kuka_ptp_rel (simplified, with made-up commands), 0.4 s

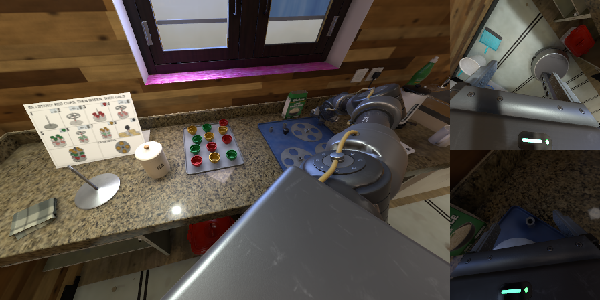R joints 60 90 -103 50 -20 -11 -41, 267 -1013 69, 19 -74 -64, -97 -25 0, 110. L joints -9 125 8 133 -63 23 144, 337 459 241, 0 0 -100, 0 -100 0, 110. Torso joints 729. Base. Head -43 47. Camera 108 -54 601, 50 -47 -73, -68 -73 0

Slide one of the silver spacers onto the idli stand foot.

R: PTP_REL {A1 -6.91, A2 -6.04, A3 -3.91, A4 -10.95, A5 5.81, A6 6.93, A7 6.57}
R: GRIP(54.4)
L: PTP_REL {A1 0.20, A2 -0.13, A3 -0.16, A4 0.02, A5 -0.09, A6 -0.02, A7 -0.13}
